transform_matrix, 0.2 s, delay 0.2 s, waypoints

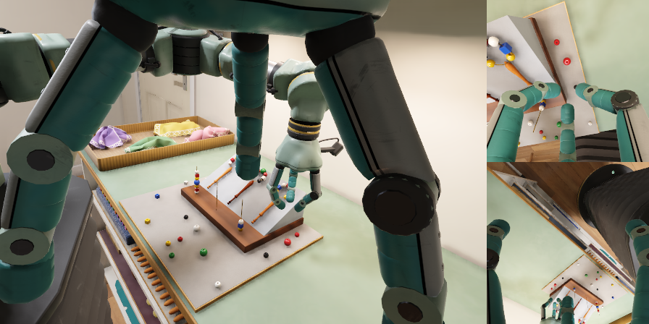R 330 -172 360, 0 0 -100, -57 82 0, 142, tips 0 -82 147, 71 41 147, -71 41 147. L 566 180 132, -1 3 -100, 56 -83 -3, 23, tips 0 19 147, 17 -9 146, -17 -10 147. Base. Camera 299 -282 448, 29 87 -41, 95 -29 7
right matrix: -0.819 -0.574 -0.003 0.330 -0.574 0.819 0.003 -0.172 0.001 0.004 -1.000 0.360; gripper: 0.142; thumb: 0.000 -0.082 0.147; index: 0.071 0.041 0.147; middle: -0.071 0.041 0.147
left matrix: 0.826 0.563 -0.010 0.566 0.563 -0.826 0.025 0.180 0.006 -0.027 -1.000 0.132; gripper: 0.023; thumb: 0.000 0.019 0.147; index: 0.017 -0.009 0.146; middle: -0.017 -0.010 0.147
base: 0.000 0.000 0.000

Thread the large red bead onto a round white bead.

right matrix: -0.825 -0.565 -0.001 0.330 -0.565 0.825 0.004 -0.171 -0.001 0.004 -1.000 0.360
left matrix: 0.947 0.321 -0.004 0.579 0.321 -0.946 0.037 0.178 0.008 -0.037 -0.999 0.061; thumb: 0.000 0.020 0.147; index: 0.017 -0.010 0.147; middle: -0.017 -0.010 0.146
